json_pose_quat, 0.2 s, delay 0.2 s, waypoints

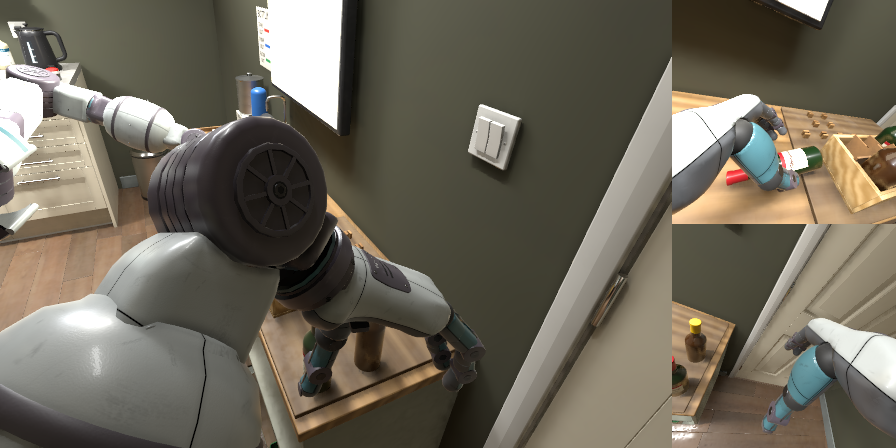R 733 -278 1067, 1 0 -100, 100 0 1, 119, tips 21 -14 152, 30 130 154, 6 130 155. L 590 497 845, 27 -71 -66, -94 -34 -2, 72, tips 21 -12 153, 30 -104 155, 6 -105 154. Base. Camera 637 -504 1397, 16 83 -54, 99 -17 4
{"right": {"position": [0.733, -0.278, 1.067], "rotation": [0.004, 0.707, 0.707, 0.004], "gripper": 0.119, "thumb": [0.021, -0.014, 0.152], "index": [0.030, 0.130, 0.154], "middle": [0.006, 0.130, 0.155]}, "left": {"position": [0.590, 0.497, 0.845], "rotation": [0.232, 0.742, -0.526, 0.345], "gripper": 0.072, "thumb": [0.021, -0.012, 0.153], "index": [0.030, -0.104, 0.155], "middle": [0.006, -0.105, 0.154]}, "base": [0.000, 0.000, 0.000]}

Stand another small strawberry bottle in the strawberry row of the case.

{"right": {"position": [0.733, -0.279, 1.067], "rotation": [0.001, 0.707, 0.707, 0.001], "thumb": [0.021, -0.013, 0.152]}, "left": {"position": [0.588, 0.505, 0.837], "rotation": [0.242, 0.745, -0.508, 0.360], "thumb": [0.021, -0.012, 0.154]}, "base": [0.001, 0.000, 0.000]}
